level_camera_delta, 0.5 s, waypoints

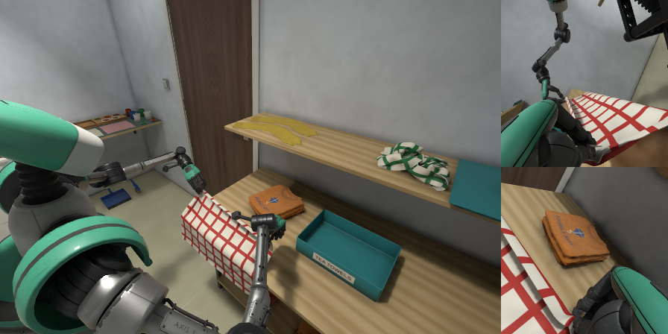R 63 668 610, 3 100 8, 38 -8 92, 0, tips 15 36 123, 22 47 125, 3 44 124, -13 47 122, -28 49 109. L -265 673 909, 46 87 -18, -29 34 90, 0, tips 16 -42 125, 22 -50 126, 7 -48 126, -13 -47 122, -28 -48 109. Base. Camera 786, -1 51 86, 100 1 0

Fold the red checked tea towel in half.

R500500500t503522491i497485492m501495497r500500500l500500500 L500500500500500500501t503471485i497519491m498509495r500500500l500500500 B500500500
